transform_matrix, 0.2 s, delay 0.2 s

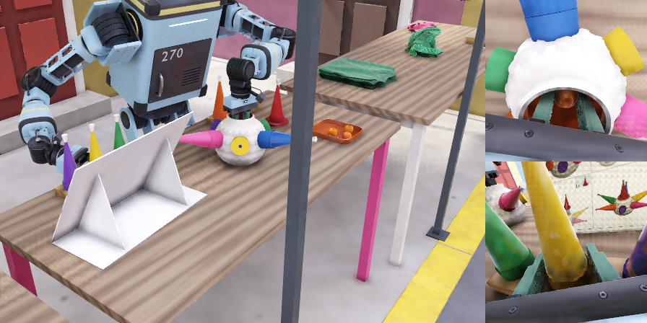R 282 -477 46, 83 52 -20, 53 -85 -1, 60. L 466 -44 113, 0 1 -100, -9 -100 -1, 31. Base. Camera 1599 -1102 797, -65 61 -46, 68 73 0
right matrix: 0.171 0.533 0.828 0.282 0.100 -0.846 0.524 -0.477 0.980 -0.007 -0.198 0.046; gripper: 0.060
left matrix: 0.996 -0.093 -0.001 0.466 -0.093 -0.996 0.010 -0.044 -0.001 -0.010 -1.000 0.113; gripper: 0.031
base: 0.000 0.000 0.000

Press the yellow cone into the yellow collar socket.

right matrix: 0.175 0.533 0.828 0.282 0.101 -0.846 0.523 -0.477 0.979 -0.008 -0.202 0.043; gripper: 0.044
left matrix: 0.996 -0.093 0.000 0.466 -0.093 -0.996 0.008 -0.044 -0.001 -0.008 -1.000 0.094; gripper: 0.038
